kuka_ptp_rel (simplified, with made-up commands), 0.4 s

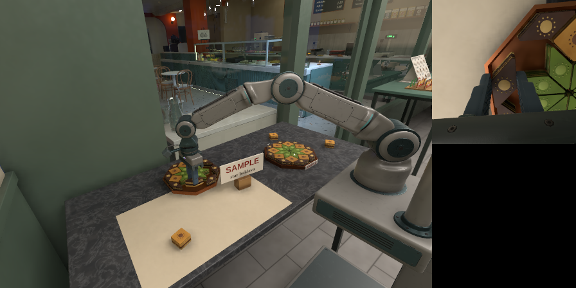R joints -39 58 15 58 -13 65 -34, 529 483 926, 0 0 -100, 100 -5 0, 30. Torso joints 545. Base. Camera -89 812 1415, 72 -53 -44, -61 -79 -6

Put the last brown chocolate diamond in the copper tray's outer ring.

PTP_REL {A1 -0.16, A2 1.70, A3 -0.26, A4 0.81, A5 -0.31, A6 -2.51, A7 0.33}
GRIP(25.9)
